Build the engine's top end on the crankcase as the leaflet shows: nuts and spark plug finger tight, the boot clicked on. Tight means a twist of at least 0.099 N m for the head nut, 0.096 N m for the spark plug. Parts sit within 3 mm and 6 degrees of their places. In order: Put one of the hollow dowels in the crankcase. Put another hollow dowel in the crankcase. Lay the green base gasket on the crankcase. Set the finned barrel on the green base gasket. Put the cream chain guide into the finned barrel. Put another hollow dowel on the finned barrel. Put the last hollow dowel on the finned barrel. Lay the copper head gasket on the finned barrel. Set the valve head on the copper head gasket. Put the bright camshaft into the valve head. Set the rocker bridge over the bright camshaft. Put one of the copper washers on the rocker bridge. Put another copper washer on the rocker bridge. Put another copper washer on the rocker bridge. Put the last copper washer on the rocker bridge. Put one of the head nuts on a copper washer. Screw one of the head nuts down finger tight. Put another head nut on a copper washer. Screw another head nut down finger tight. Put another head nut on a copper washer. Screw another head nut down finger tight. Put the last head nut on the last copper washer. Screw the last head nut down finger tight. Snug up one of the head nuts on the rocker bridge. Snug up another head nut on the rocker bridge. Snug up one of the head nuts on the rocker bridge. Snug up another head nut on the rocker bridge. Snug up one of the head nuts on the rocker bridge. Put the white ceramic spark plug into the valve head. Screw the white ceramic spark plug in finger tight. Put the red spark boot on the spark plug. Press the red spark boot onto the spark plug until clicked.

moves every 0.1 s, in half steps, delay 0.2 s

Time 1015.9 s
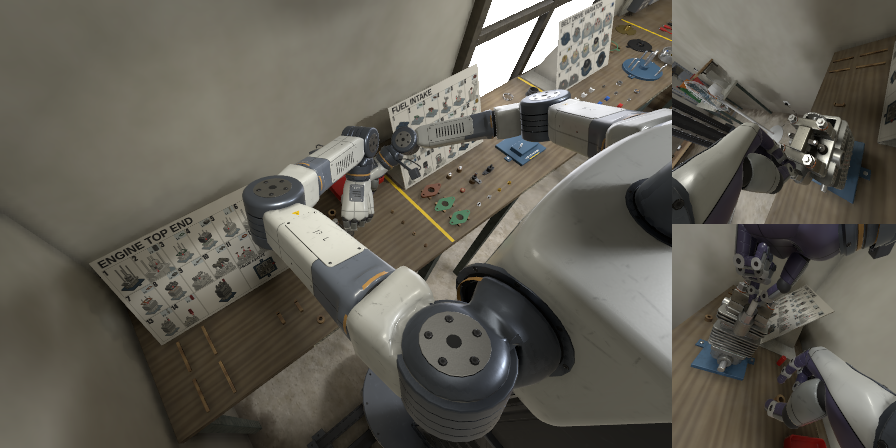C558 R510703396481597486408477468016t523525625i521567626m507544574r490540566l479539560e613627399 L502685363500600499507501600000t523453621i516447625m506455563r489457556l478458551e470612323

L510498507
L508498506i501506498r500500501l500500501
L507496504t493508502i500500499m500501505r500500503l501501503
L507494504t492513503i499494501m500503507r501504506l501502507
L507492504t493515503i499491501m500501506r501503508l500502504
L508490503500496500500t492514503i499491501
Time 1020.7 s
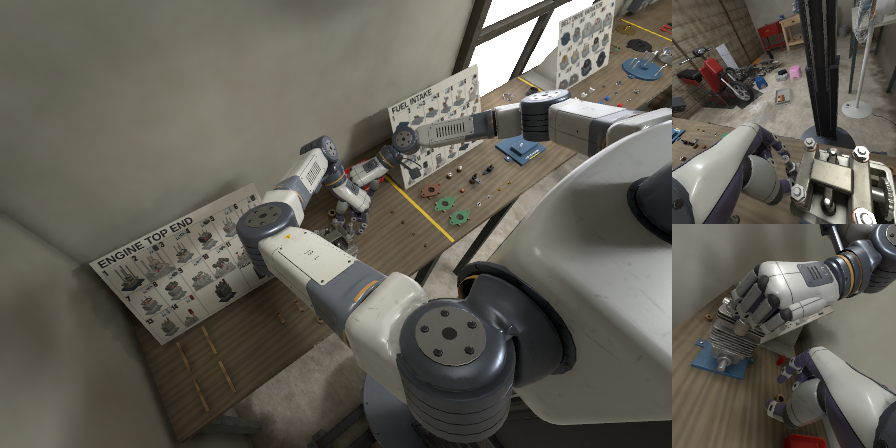C558 R510703397481597485408477469016t523525625i521567626m507544574r490540566l479539560e613627399 L504692365492595470403500526013t516473625i520433626m506457574r491460566l478461560e467621316

hold
hold
hold
hold
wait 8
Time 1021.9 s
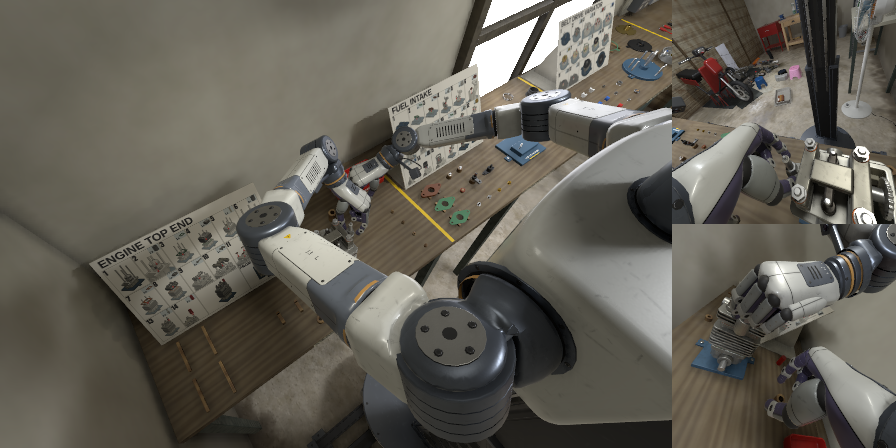C558 R510703397481597485408477469016t523525625i521567626m507544574r490540566l479539560e613627399 L504692365492595470403500526014t516473624i521433626m506457574r491460566l478461560e467621316

hold
hold
hold
hold
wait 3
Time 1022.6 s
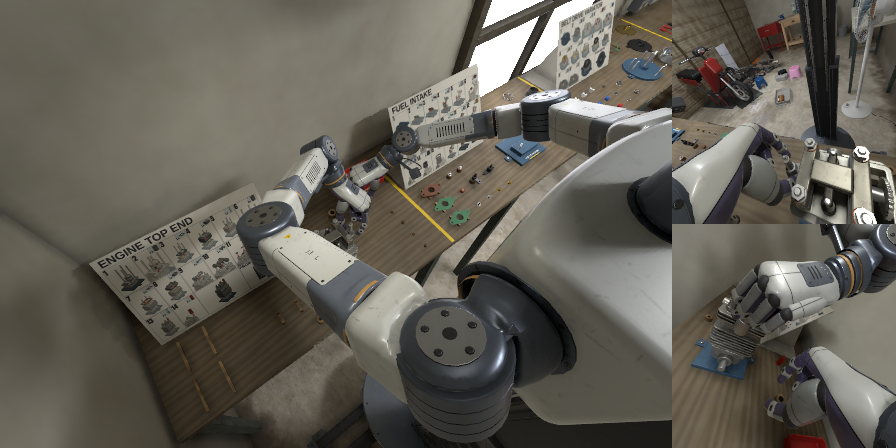C558 R510703397481597485408477469016t523525625i521567626m507544574r490540566l479539560e613627399 L504692365492595470403500526014t516473624i521433626m506457574r491460566l478461560e467621316

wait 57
Lt502500500i501503500
Lt505500500
Li500502500
Lt505501501
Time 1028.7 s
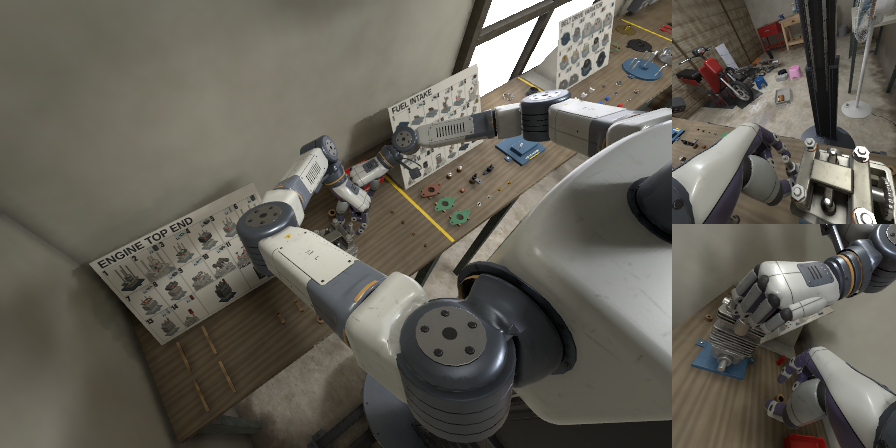C558 R510703397481597485408477469016t523525625i521567626m507544574r490540566l479539560e613627399 L504692365492595470403500526013t517473624i521433626m506457574r491460566l478461560e467621316

hold
hold
Lt502502500
hold
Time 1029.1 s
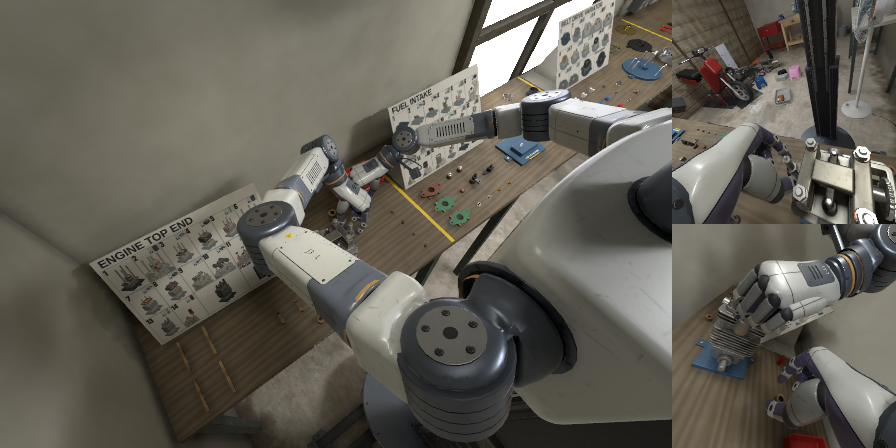C558 R510703397481597485408477469016t523525625i521567626m507544574r490540566l479539560e613627399 L504692366492595470403500526011t521472625i521435626m506457574r491460566l478461560e467621316

Lt501503500
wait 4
L494504497
hold
hold
hold
Lt503500500i500511497
Lt503491500i500514495
Lt504478495i500514495
Lt502477494i499513494
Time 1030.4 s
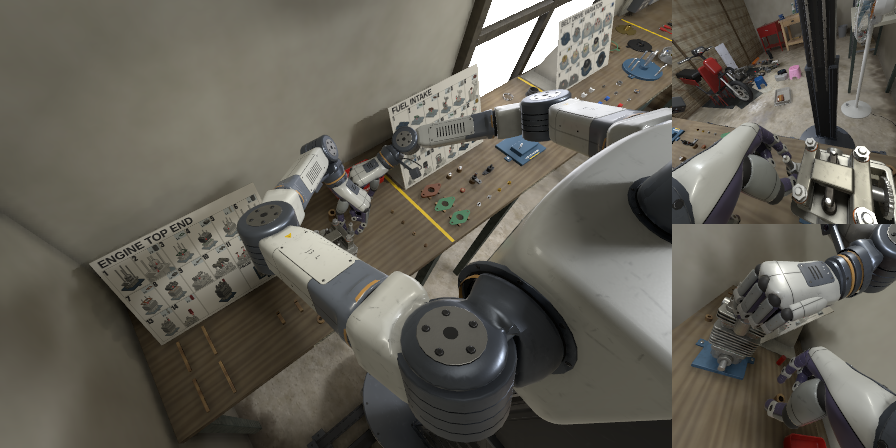C558 R510703397481597485408477469016t523525625i521567626m507544574r490540566l479539560e613627399 L504692366492595470403500526009t520472624i521438625m506457574r491460566l478461560e467621316

Lt502474491i499513494
Lt501472489
Lt502474488
Lt503475489
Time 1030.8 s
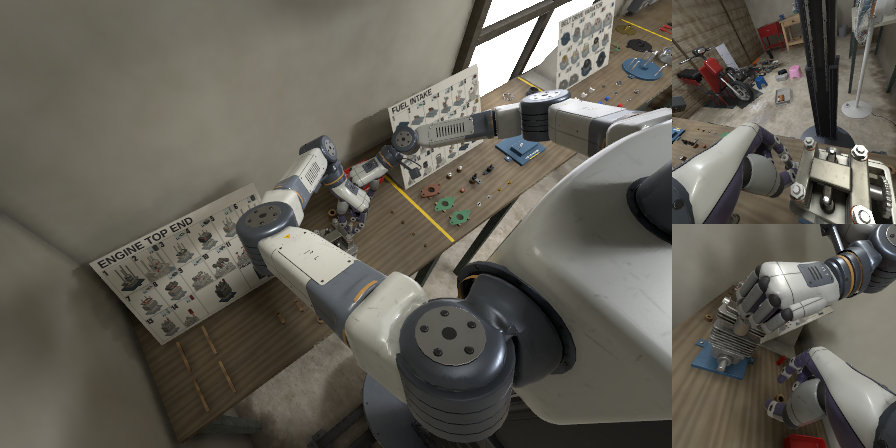C558 R510703397481597485408477469016t523525625i521567626m507544574r490540566l479539560e613627399 L504692365492595470403500526000t522463624i521443623m506457574r491460566l478460560e467621316

Lt504476489i499516493
Lt505476489
hold
hold
hold
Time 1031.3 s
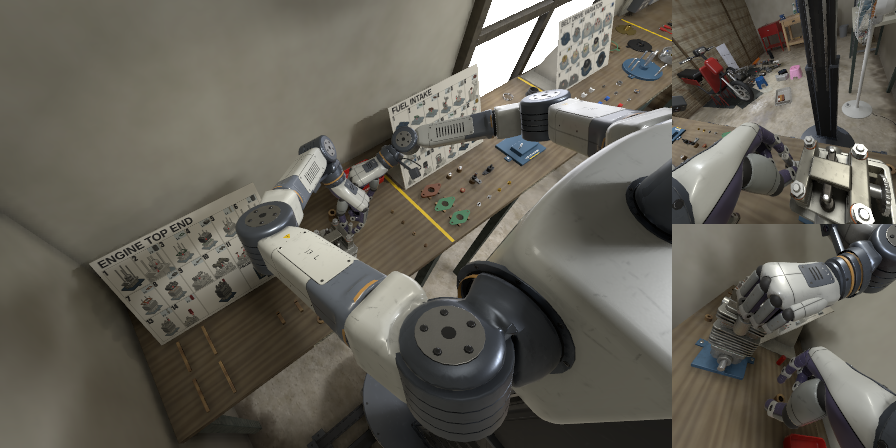C558 R510703397481597485408477469016t523525625i521567626m507544574r490540566l479539560e613627399 L503692366492595470403500525000t523462624i522442623m506457574r491460566l478460560e467621316

L503500494500514500500
L506500494500528500500
L507502496500536500500
L506502497499536501500
L504502496500524500500
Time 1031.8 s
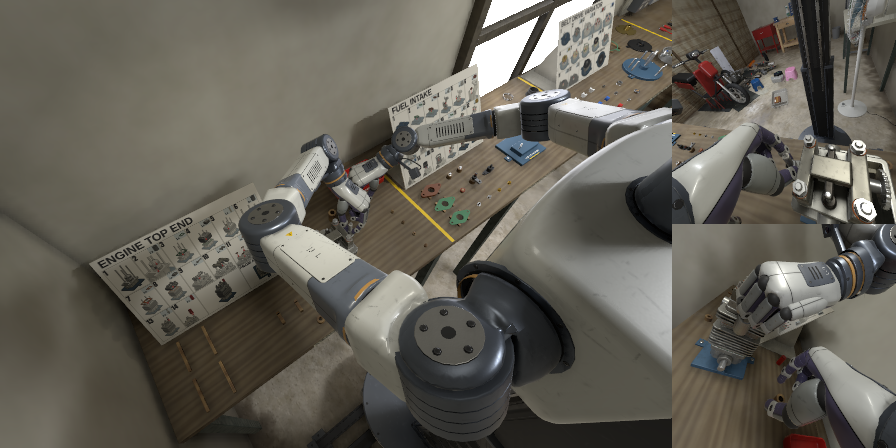C558 R510703397481597485408477469016t523525625i521567626m507544574r490540566l479539560e613627399 L504692366490595471406500533000t525462624i523442623m506457574r491460566l478460560e469621318

L502500496500512500500
hold
hold
hold
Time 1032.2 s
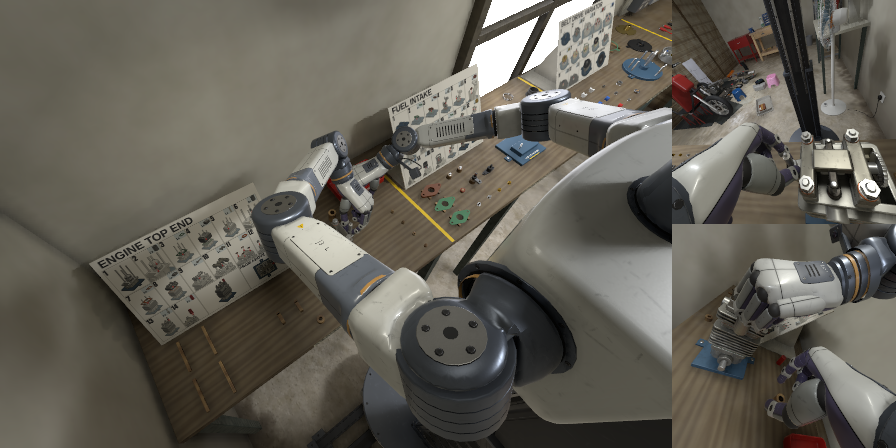C558 R510703397481597485408477469016t523525625i521567626m507544574r490540566l479539560e613627399 L504692366486595473412500547000t527463624i523442623m506457574r491460566l478460560e472620321

Lt493474489
hold
hold
Lt495474488
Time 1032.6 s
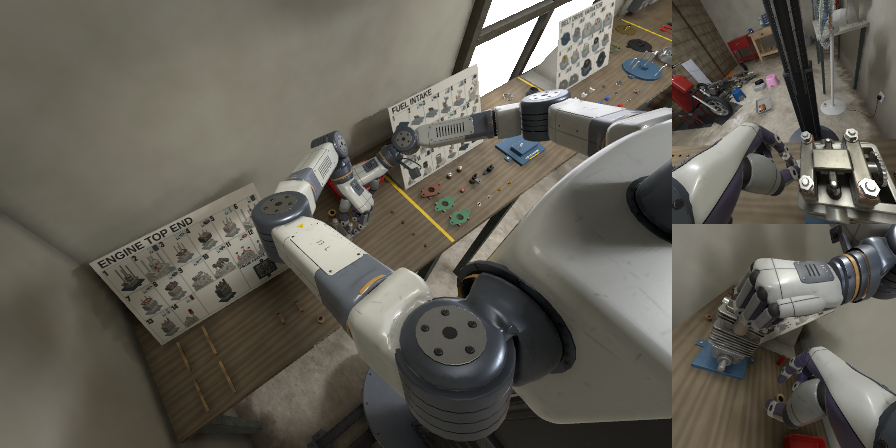C558 R510703397481597485408477469016t523525625i521567626m507544574r490540566l479539560e613627399 L504692366486595473412500548000t525462624i523442623m506457574r491460566l478460560e473620321

hold
hold
hold
hold
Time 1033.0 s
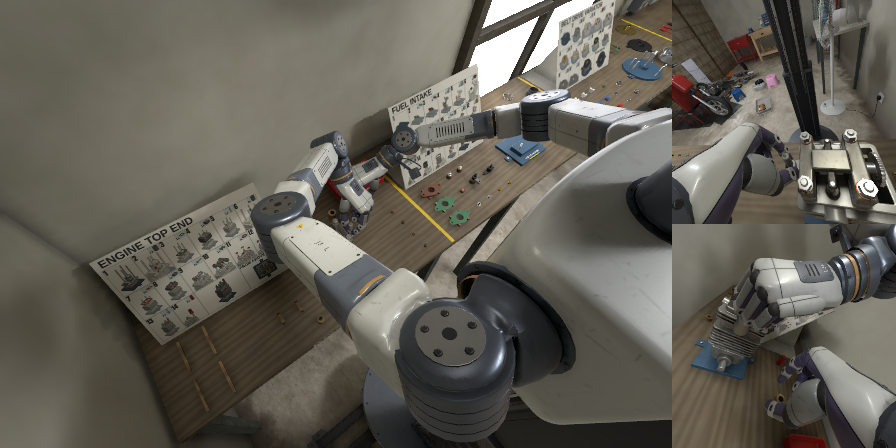C558 R510703397481597485408477469016t523525625i521567626m507544574r490540566l479539560e613627399 L504692366485595473412500548000t523462624i523442623m506457574r491460566l478460560e472620321

hold
L503502497500514500500
L504502496500528500500
L506502494500538500500
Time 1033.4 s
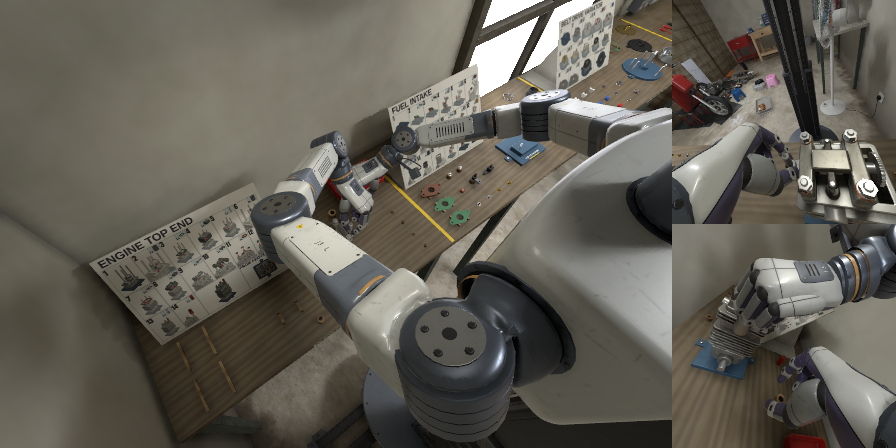C558 R510703397481597485408477469016t523525625i521567626m507544574r490540566l479539560e613627399 L504692366485595473412500548000t523462624i523442624m506457574r491460566l478460560e472620321

L506502494500536500500
L504502496500526500500
hold
hold
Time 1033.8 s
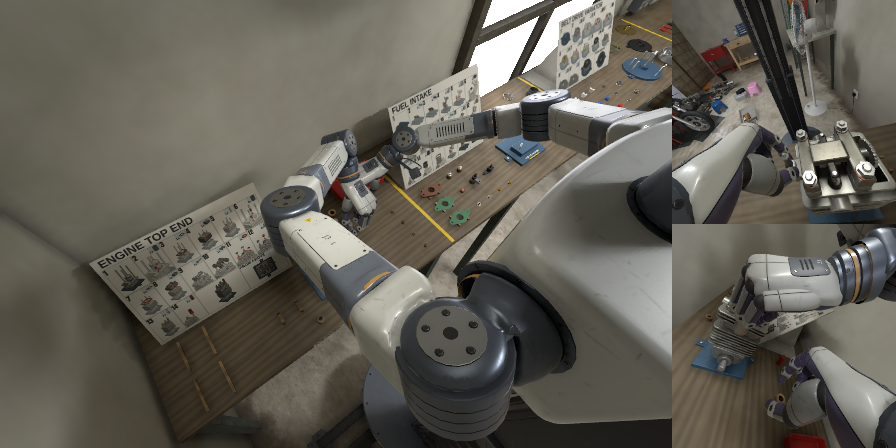C558 R510703397481597485408477469016t523525625i521567626m507544574r490540566l479539560e613627399 L504692365480595476423500564000t523462624i523442623m506457574r491460566l478460560e476620324

hold
L502502496500516500500e507492507
L503502494500532500500e514490514
L504502493500542500500e518490516
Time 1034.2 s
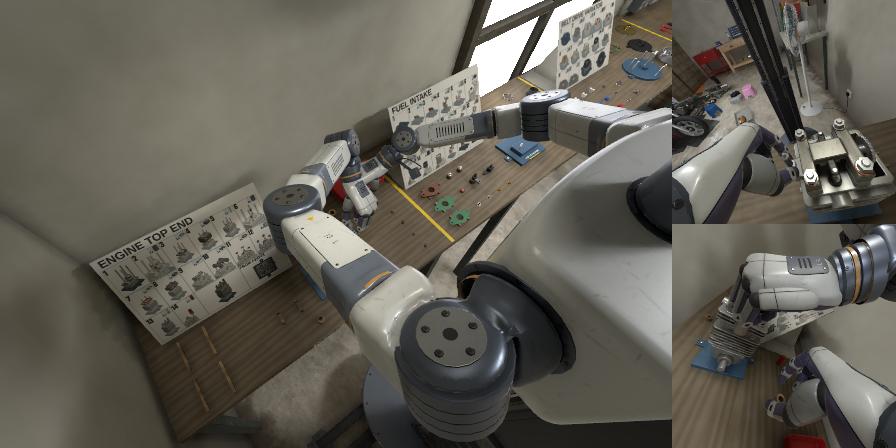C558 R510703397481597485408477469016t523525625i521567626m507544574r490540566l479539560e613627399 L504692365479595477427500568000t523462624i523442623m506457574r491460566l478460560e477620325

L506502494500542500500
L503502494500530500500
hold
hold
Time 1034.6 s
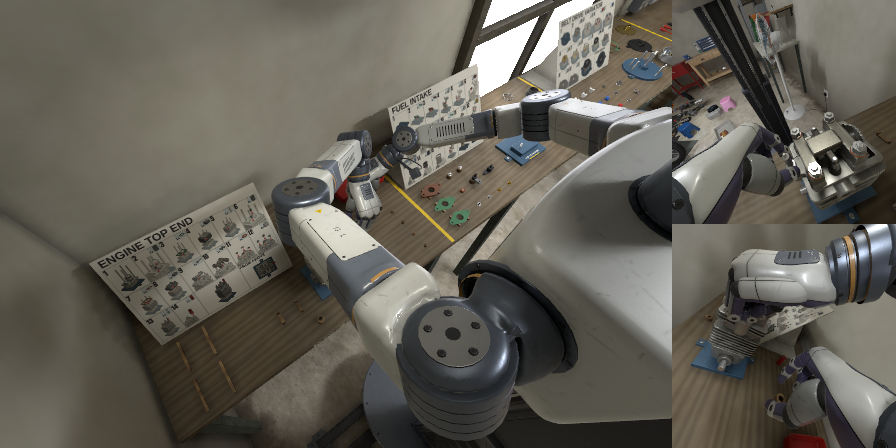C558 R510703397481597485408477469016t523525625i521567626m507544574r490540566l479539560e613627399 L505692365474595483445500584000t525462624i522442623m506457574r491460566l478460560e479618327

hold
L500502497500512500500
L502502496500524500500
L503502494500532500500
L503502494500532500500
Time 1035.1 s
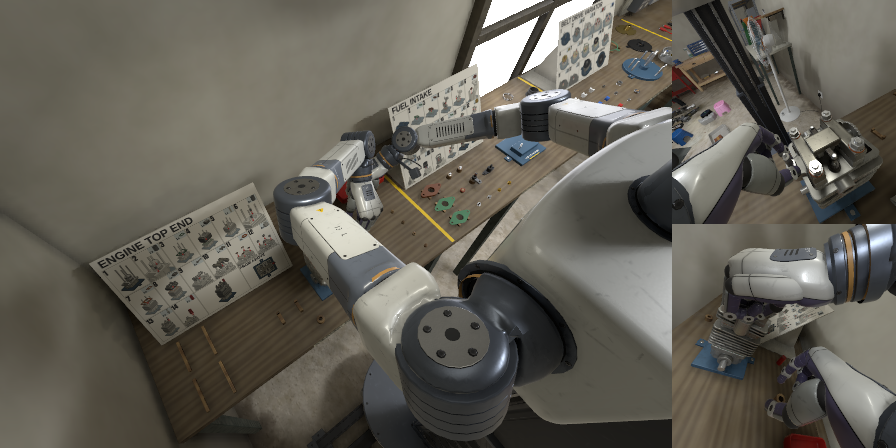C558 R510703397481597485408477469016t523525625i521567626m507544574r490540566l479539560e613627399 L505692365473595484448500585000t526463624i522442623m506457574r491460566l478460560e480618328

L502502496500522500500
hold
hold
hold
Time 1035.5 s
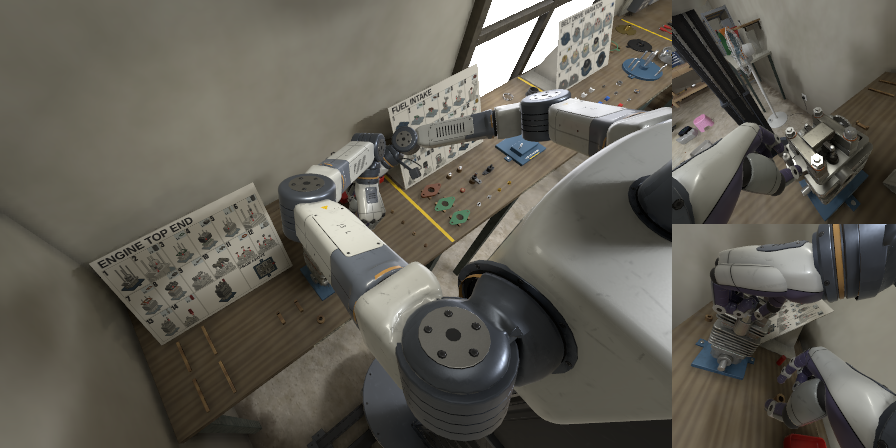C558 R510703397481597485408477469016t523525625i521567626m507544574r490540566l479539560e613627399 L506693364471595489465501594000t528463624i522443623m506457574r491460566l478460560e482617329

Lt488473488
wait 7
L500502497501516499500
L502502496501526499500e502510496
L502502496501534501500e502518493
L502502496501532501500e503520492
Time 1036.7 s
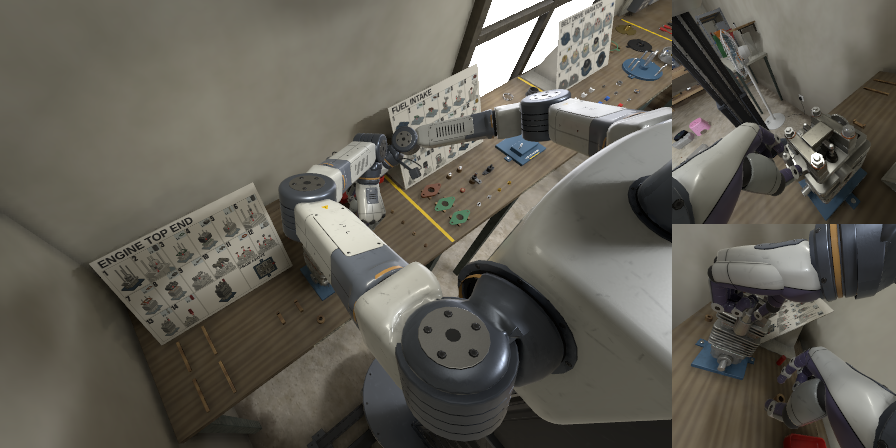C558 R510703397481597485408477469016t523525625i521567626m507544574r490540566l479539560e613627399 L506693364471595490470501595000t528463624i522443623m506457574r491460566l478460560e482617329

L500502497501524501500e502512496
hold
hold
hold
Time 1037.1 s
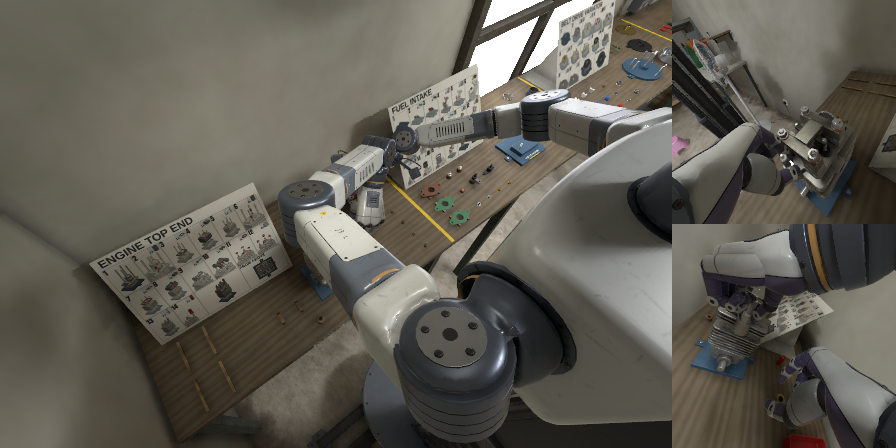C558 R510703397481597485408477468016t523525625i521567626m507544574r490540566l479539560e613627399 L504693364469595495486500599000t525460624i523444623m506457574r491460566l478460560e482620328

Lt491479490
hold
Lt499481490
hold
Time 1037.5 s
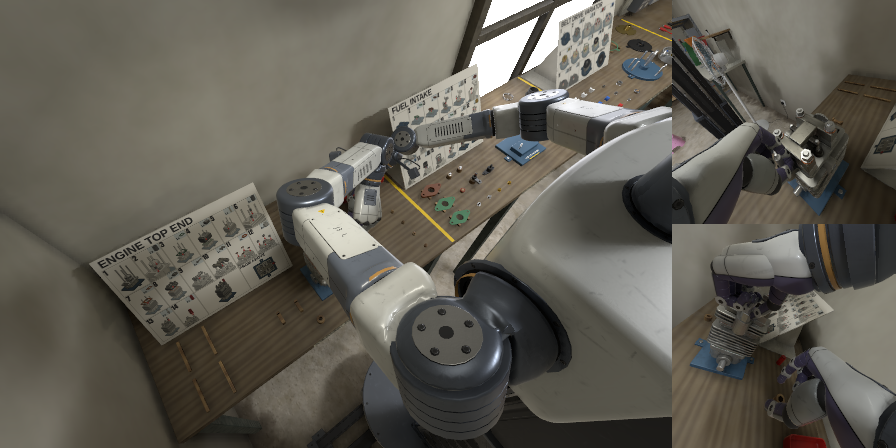C558 R510703397481597485408478469016t523525625i521567626m507544574r490540566l479539560e612627399 L502692365465594495485499599000t515454621i522451621m506457574r491460566l478460560e482619328

hold
hold
hold
hold
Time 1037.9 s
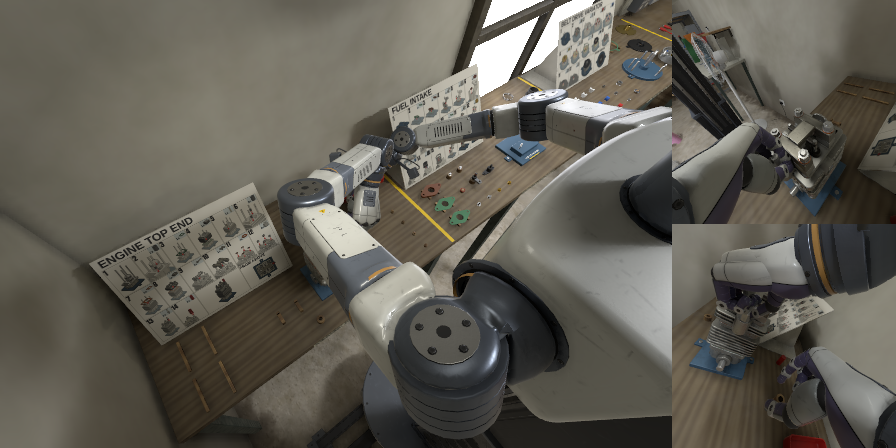C558 R509703397481597485408478469016t523525625i521567626m507544574r490540566l479539560e613627399 L501693365463593495484499599000t514450620i521456618m506457574r491460566l478460560e483620328

hold
hold
hold
hold
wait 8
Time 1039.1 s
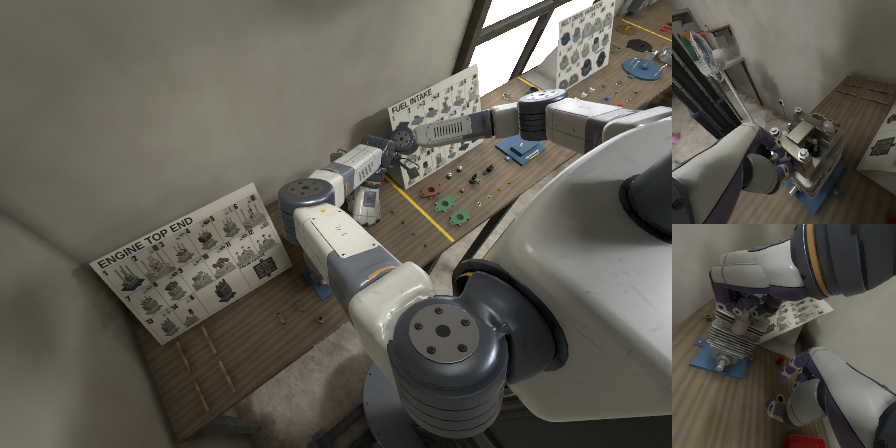C558 R509703397481597485408478469016t523525625i521567626m507544574r490540566l479539560e613627399 L501693365462592496484498599000t514450620i521457617m506457574r491460566l478460560e483620328

hold
hold
hold
hold
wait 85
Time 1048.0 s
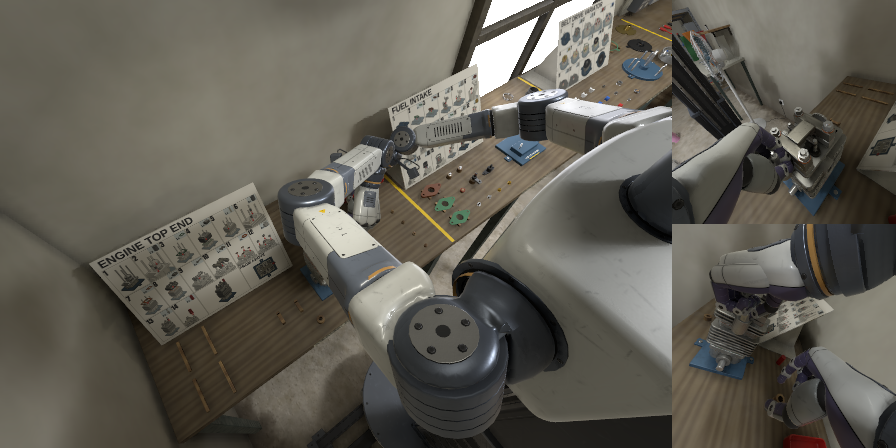C558 R509703397481597485408478469016t523525625i521567626m507544574r490540566l479539560e613627399 L501693365462592496484498599000t514450620i521457617m506457574r491460566l478460560e483620328

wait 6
Lt497507502i500495504
Lt496518503i500487506
Lt496519503i500487506
Lt496520502i500489504
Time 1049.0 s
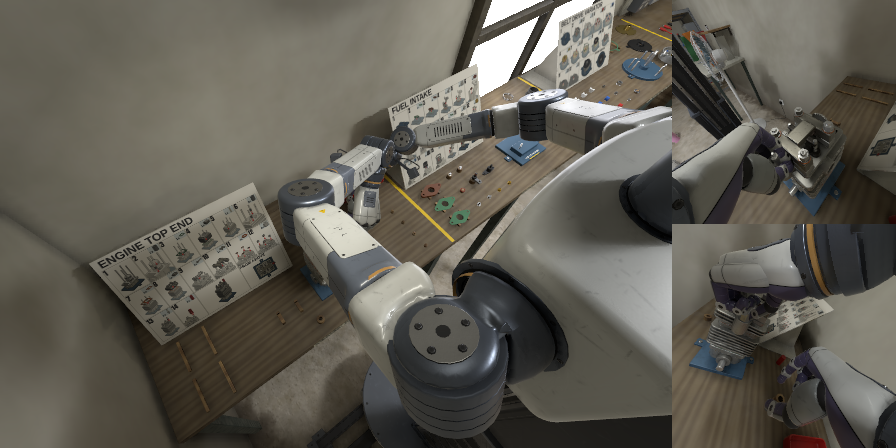C558 R509703397481597485408478469016t523525625i521567626m507544574r490540566l479539560e613627399 L501693365462592496484498599000t514451620i521456618m506457574r491460566l478460560e483620328

L526498498i500490502
Lt499504500i500491501
Lt500499500i500491501
Li500494501
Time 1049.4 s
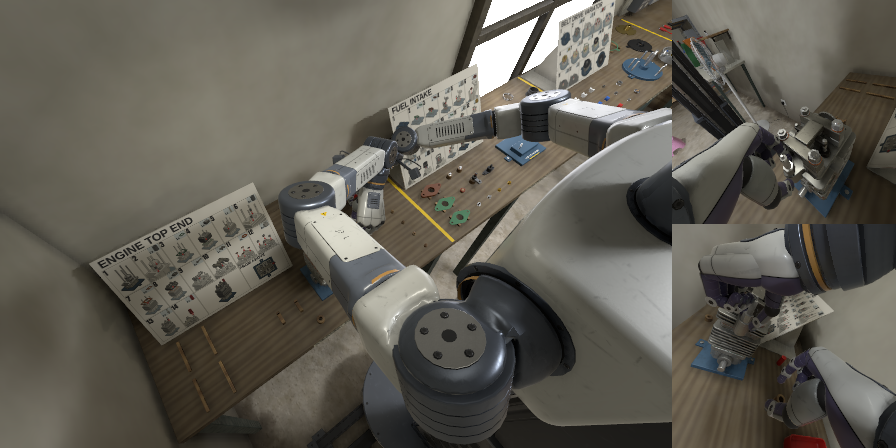C558 R510703397481597486408477469016t523525625i521567626m507544574r490540566l479539560e613627399 L505693364468595496487499599012t509475623i521439625m506457574r491460566l478460560e482620328

Li500498500
Li500501500
hold
Li500501500
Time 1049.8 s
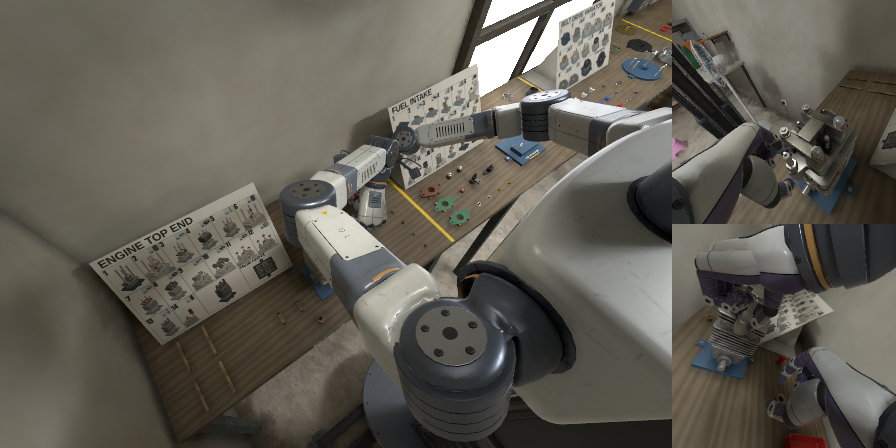C558 R510703397481597485408477469016t523525625i521567626m507544574r490540566l479539560e613627399 L506693364469595496488500599014t509473623i521432626m506457574r491460566l478460560e482620328

hold
hold
L499500501500484500500
L499500501500470500500e499498501
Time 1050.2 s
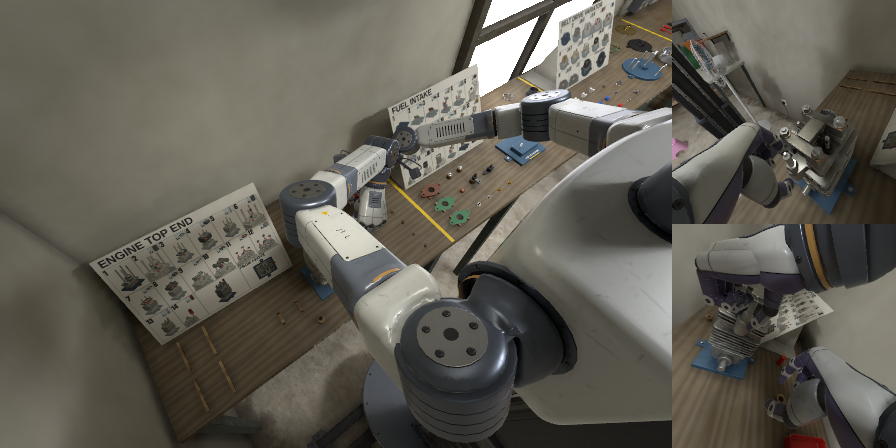C558 R510703397481597485408477469016t523525625i521567626m507544574r490540566l479539560e613627399 L506693364469595496488500599013t509473623i521434625m506457574r491460566l478460560e482620328

L500500503500460500500e496492501
L500500506500460500500e496492501
L500500506500460500500
L498500504500460500500
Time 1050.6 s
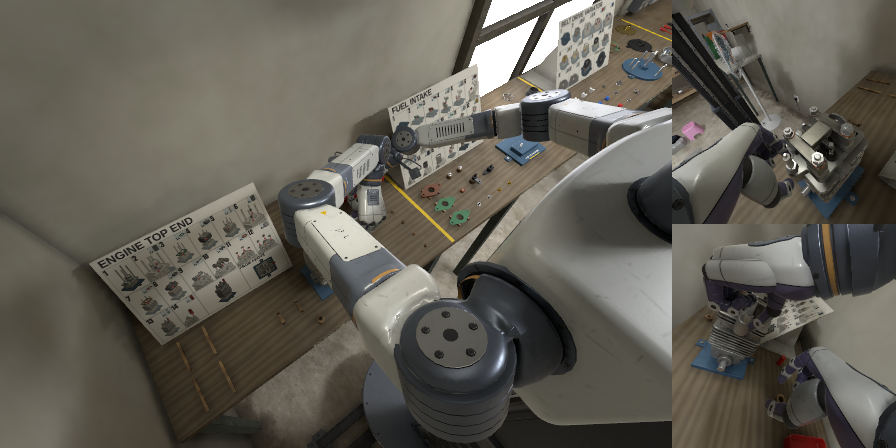C558 R510703397481597485408477469016t523525625i521567626m507544574r490540566l479539560e613627399 L506693364470595491469500595013t509473623i521434625m506457574r491460566l478460560e482620328

L497500503501460499500
L496500504501460499500
L494500503500460500500
L497498503500460500500
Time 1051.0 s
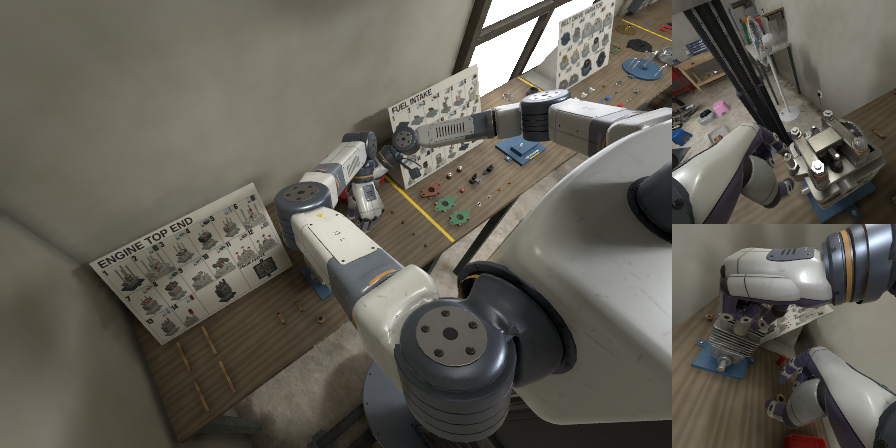C558 R510703397481597485408477469016t523525625i521567626m507544574r490540566l479539560e613627399 L506693365474595483445500584013t509473623i521434625m506457574r491460566l478460560e481620327

L496500501500460500500
L496500501500460500500
L494500503500460500500e478502483
L494500503500460500500e475500480
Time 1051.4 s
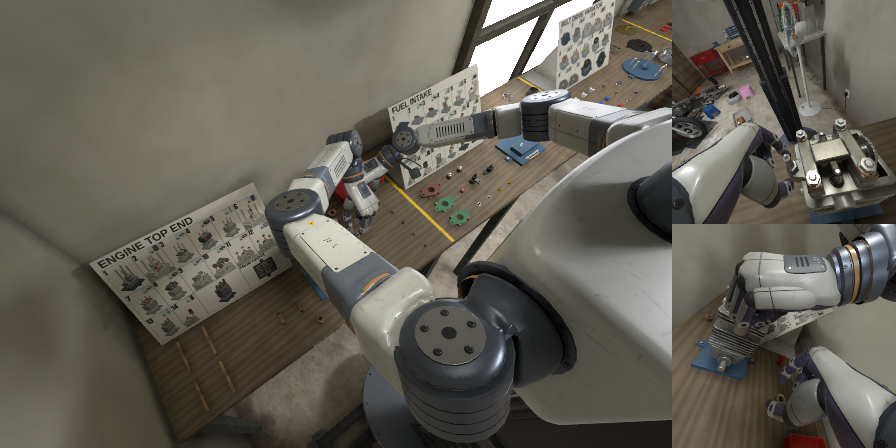C558 R510703397481597485408477469016t523525625i521567626m507544574r490540566l479539560e613627399 L505693365479595477425500566013t509473623i521434625m506457574r491460566l478460560e477622324

L496500504501460499500
L497500503501462499500
L499500501501476499500
L500500500500488500500
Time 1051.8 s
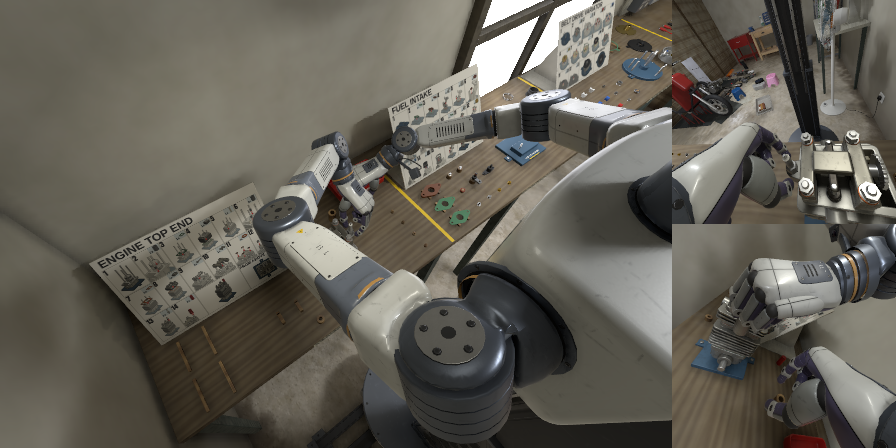C558 R510703397481597485408477469016t523525625i521567626m507544574r490540566l479539560e613627399 L504693365486595472410500544013t509473623i521434625m506457574r491460566l478460560e473622320

hold
hold
hold
Lt511499501i500502500
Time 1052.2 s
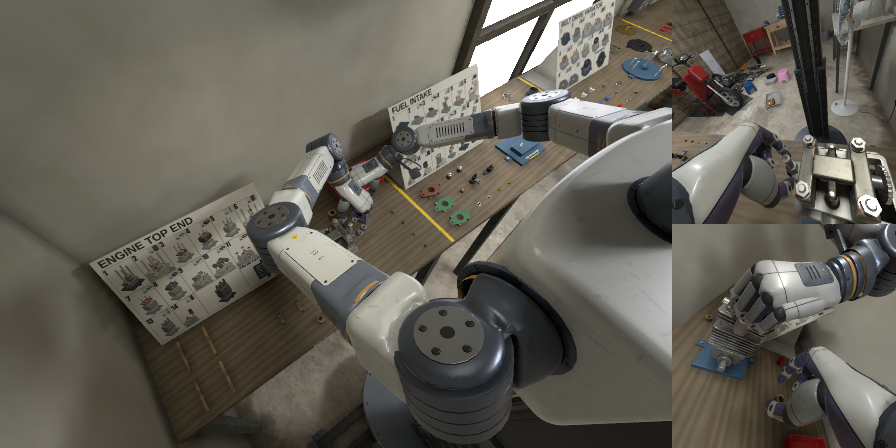C558 R510703397481597485408477469016t523525625i521567626m507544574r490540566l479539560e613627399 L504692366488595471407500537013t509473623i521434625m506457574r491460566l478460560e471623318

hold
Li500501500
hold
hold
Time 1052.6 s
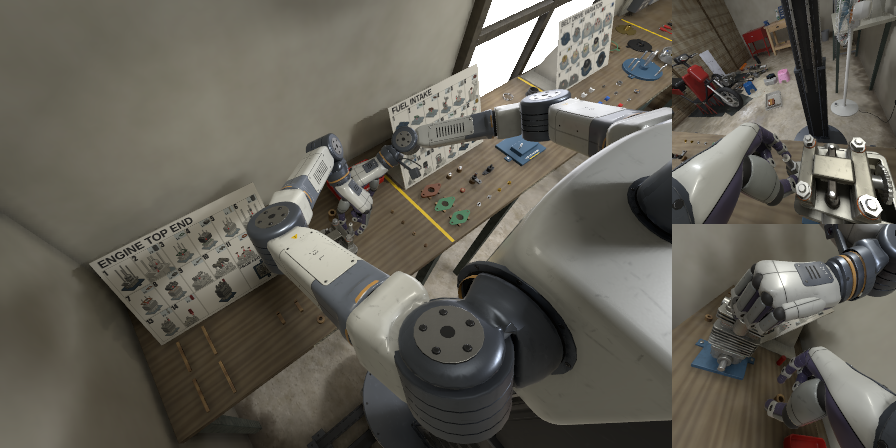C558 R510703397481597485408477469016t523525625i521567626m507544574r490540566l479539560e613627399 L504693366488595471407500537012t517472624i521435625m506457574r491460566l478460560e471623318

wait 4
Lt500485499i500510498
Lt501479496i500514496
Lt502478494i500514495
Lt503471489i500514495
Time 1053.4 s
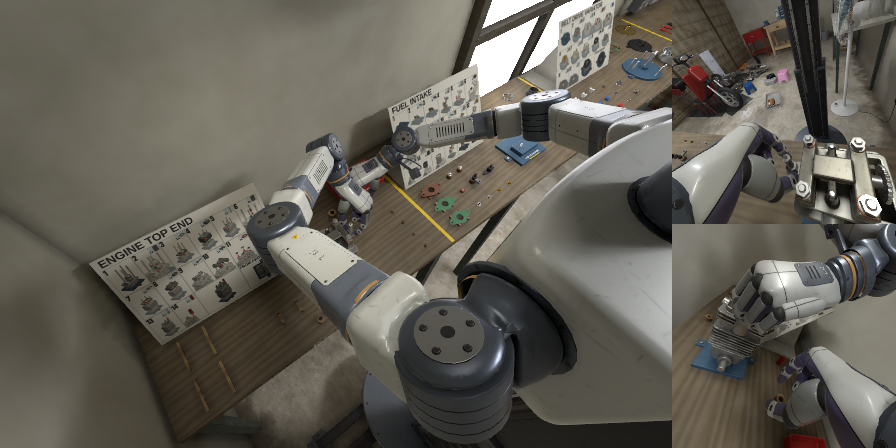C558 R510703397481597485408477469016t523525625i521567626m507544574r490540566l479539560e613627399 L504693366488595471407500537004t520467625i521440625m506457574r491460566l478460560e471623318

Lt503471488
Lt504472488
Li498514494
Lt504474489
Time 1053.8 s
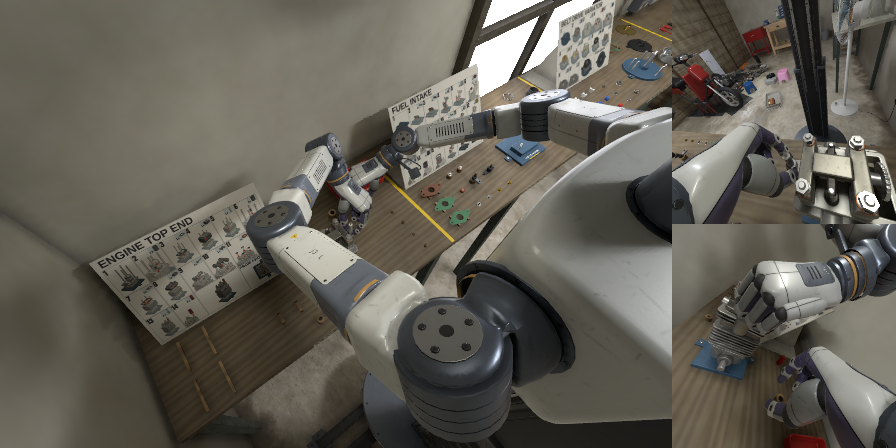C558 R510703397481597485408477469016t523525625i521567626m507544574r490540566l479539560e613627399 L504693366488595471407499537001t521464625i523439625m506457574r491460566l478460560e471623318

Lt504474489i498515494
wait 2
Lt501479492i497513495
Lt501478492
hold
Lt504478491
Lt505478491
Lt506478491
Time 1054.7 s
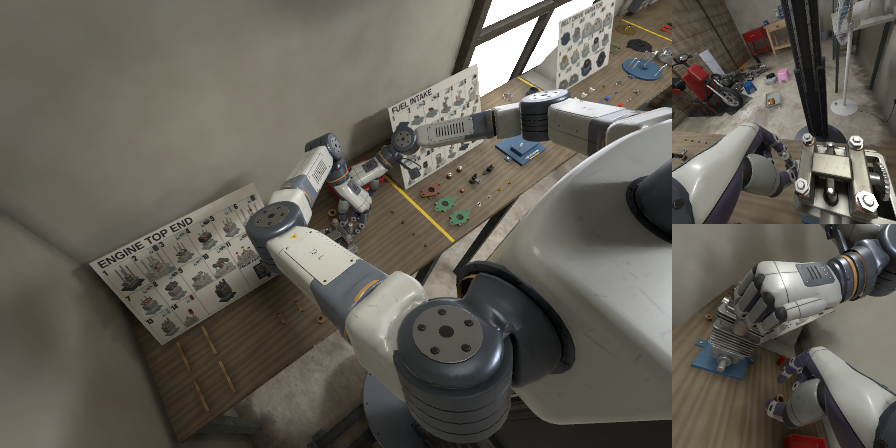C558 R510703397481597485408477469016t523525625i521567626m507544574r490540566l479539560e613627399 L504692366488595471407500537001t520464625i521439625m506457574r491460566l478460560e471623318

Lt506478492
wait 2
L506500494500514500500
L507500493500528500500
L509500492499536499500
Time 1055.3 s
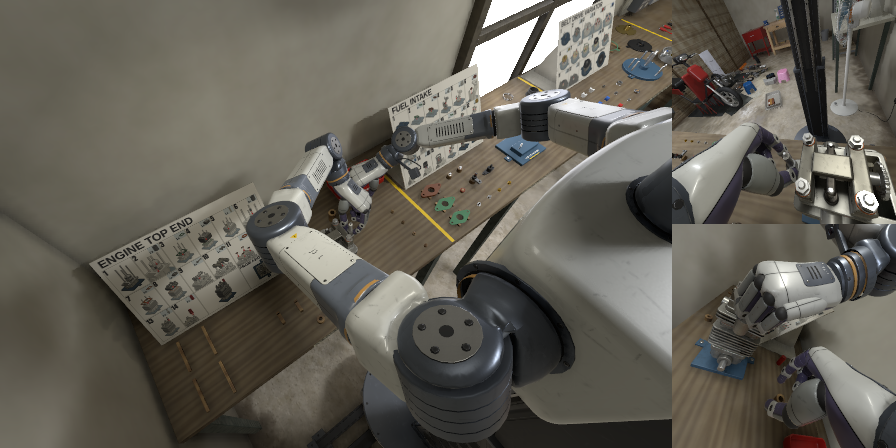C558 R510703397481597485408477469016t523525625i521567626m507544574r490540566l479539560e613627399 L504692366488595472407500537001t521464625i521439625m506457574r491460566l478460560e471623318

L509500489499536499500
L507500490499524499500
hold
hold
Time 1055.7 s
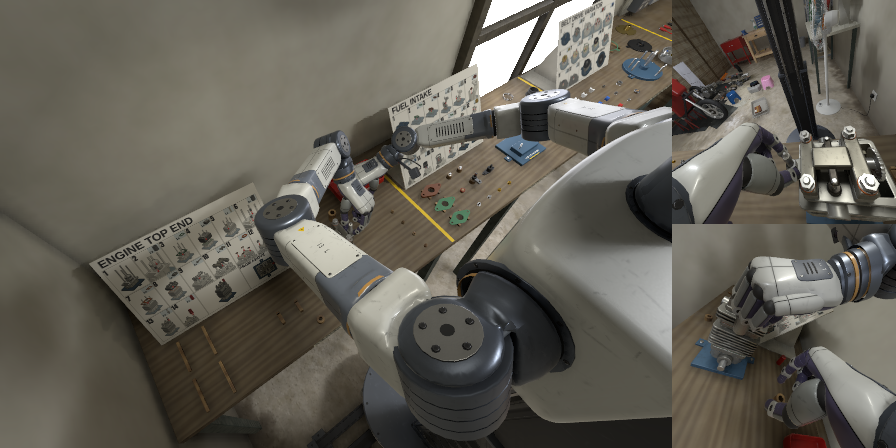C558 R510703397481597485408477469016t523525625i521567626m507544574r490540566l479539560e613627399 L504692366483595474416500555002t523464625i520439625m506457574r491460566l478460560e474622321

hold
hold
Lt495476491
Lt493475491
Li499513495
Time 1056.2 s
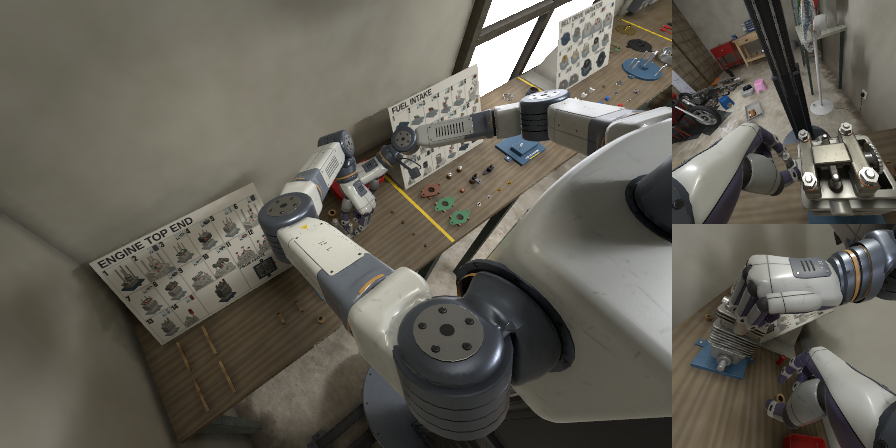C558 R510703397481597485408477469016t523525625i521567626m507544574r490540566l479539560e613627399 L505692366482595475419500558002t524465625i520440624m506457574r491460566l478460560e475622322

Lt495475490
hold
hold
hold
L506500494
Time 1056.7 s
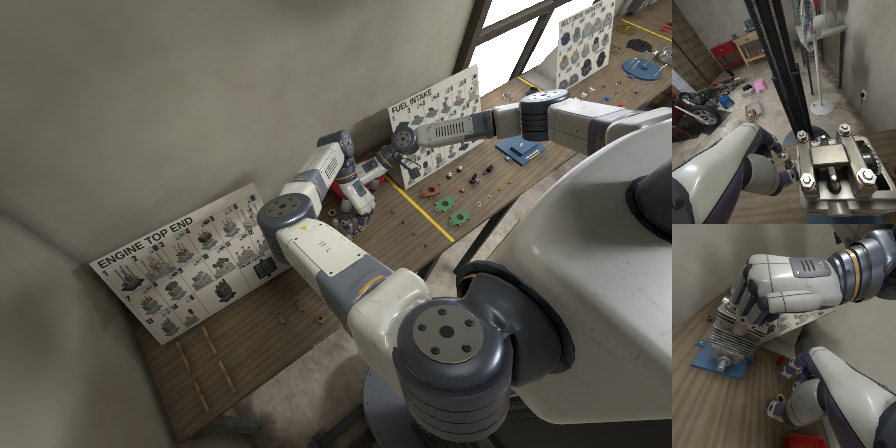C558 R510703397481597485408477469016t523525625i521567626m507544574r490540566l479539560e613627399 L504692365482595475419500558002t520465625i518439624m506457574r491460566l478460560e475622322

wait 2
L507502493500512500500
L509502492500524500500
L509500492500532500500
L506500492499532499500
L506500492499522499500
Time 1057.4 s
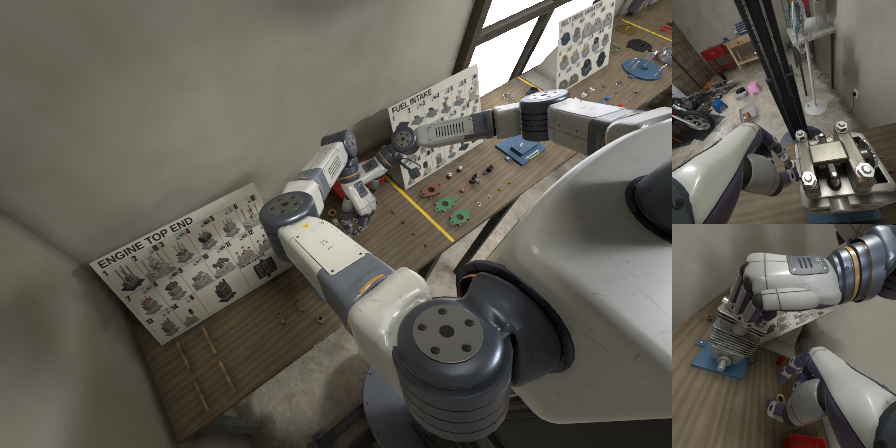C558 R510703397481597485408477469016t523525625i521567626m507544574r490540566l479539560e613627399 L504692365480595477423499563002t520465625i518439624m506457574r491460566l478460560e476622322

hold
hold
L506500492500514500500e504492507
L506502489500526500500
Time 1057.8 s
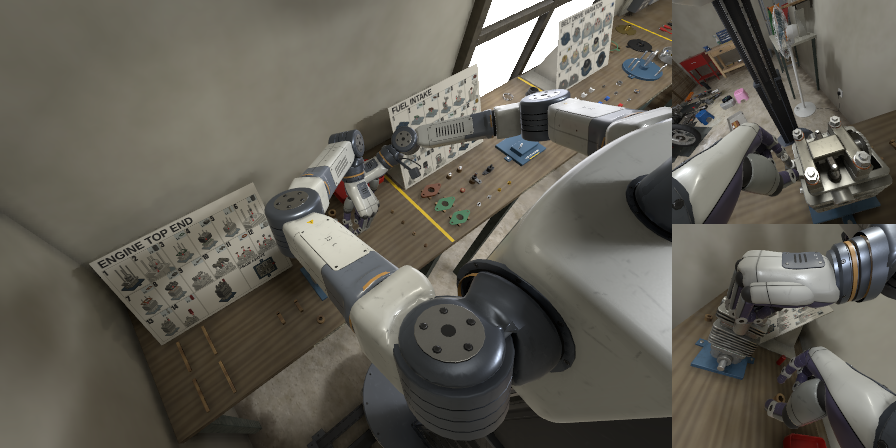C558 R510703397481597485408477469016t523525625i521567626m507544574r490540566l479539560e613627399 L504692365477595479432500574002t520465626i518439624m506457574r491460566l478460560e478622324

L506502489500532500500
L506502489497530500500
L503500489497522500500
hold
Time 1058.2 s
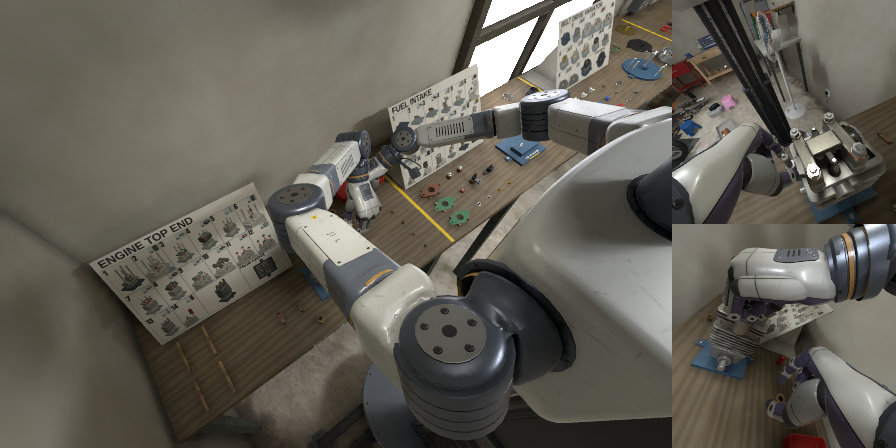C558 R510703397481597485408477469016t523525625i521567626m507544574r490540566l479539560e613627398 L505692365474595483443499582002t521465626i518440624m506457574r491460566l478460560e478620325

hold
hold
L502500490500514500500
L503500492500524500500
L503500492500532500500
